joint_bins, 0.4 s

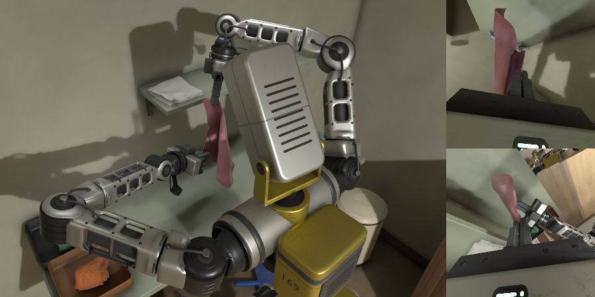R joints 153 24 -130 79 -20 89 164, 409 -103 401, -6 30 -95, -81 55 22, 2. L joints 104 38 -108 117 103 -8 -8, 417 -67 217, 20 -91 -37, 98 21 0, 2. Torso joints 323. Base. Camera -303 468 917, 61 -52 -60, -65 -76 0

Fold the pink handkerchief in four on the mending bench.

126 131 140 135 111 127 88 1 138 135 121 134 121 127 134 0 128 128 128 128
